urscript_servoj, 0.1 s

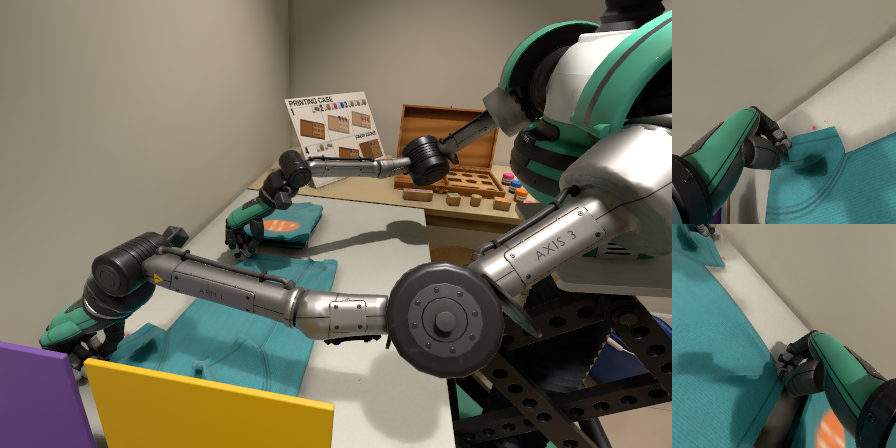R joints 51 8 -48 71 20 -62 26, 619 4 15, 1 0 -100, 95 30 1, 0, tips 15 47 121, 23 56 125, 3 55 124, -12 51 122, -28 53 109. L joints 52 24 -25 54 30 -55 8, 693 313 15, 1 0 -100, -100 -4 -1, 0, tips 13 -52 119, 18 -56 125, 4 -53 123, -12 -51 122, -28 -53 109. Torso joints 236. Base. Camera 307 592 438, 17 -87 -47, -98 -22 5
servoj([0.8856, 0.1473, -0.8386, 1.2349, 0.3494, -1.0903, 0.4570]) # right
rq_move(255) # right
set_thumb([0.015, 0.047, 0.121]) # right
set_index([0.023, 0.056, 0.125]) # right
set_middle([0.003, 0.055, 0.124]) # right
set_ring([-0.012, 0.051, 0.122]) # right
set_little([-0.028, 0.053, 0.109]) # right
servoj([0.9162, 0.4248, -0.4330, 0.9448, 0.5167, -0.9622, 0.1359]) # left
rq_move(255) # left
set_thumb([0.013, -0.052, 0.119]) # left
set_index([0.018, -0.056, 0.125]) # left
set_middle([0.004, -0.053, 0.123]) # left
set_ring([-0.012, -0.051, 0.122]) # left
set_little([-0.028, -0.053, 0.109]) # left
set_torso([0.236])
set_base([0.000, 0.000, 0.0000])

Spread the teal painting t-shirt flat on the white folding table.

servoj([0.8863, 0.1431, -0.8408, 1.2207, 0.3506, -1.0894, 0.4548]) # right
set_thumb([0.019, 0.070, 0.107]) # right
set_index([0.020, 0.037, 0.117]) # right
set_middle([0.005, 0.047, 0.121]) # right
set_little([-0.028, 0.052, 0.109]) # right
servoj([0.9218, 0.4209, -0.4352, 0.9265, 0.5167, -0.9602, 0.1301]) # left
set_thumb([0.019, -0.072, 0.107]) # left
set_index([0.020, -0.037, 0.117]) # left
set_middle([0.004, -0.048, 0.120]) # left
set_ring([-0.012, -0.052, 0.122]) # left
set_little([-0.028, -0.054, 0.109]) # left
